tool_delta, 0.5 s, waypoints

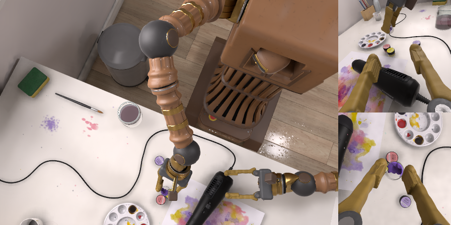R -10 1035 -50, -27 82 -50, -88 0 47, 28. L 185 1010 -33, -98 22 -1, -2 -5 100, 50. Camera 1910, 0 98 18, 100 0 0

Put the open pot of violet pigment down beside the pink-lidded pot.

R524524568463500551496 L500501490502498499500
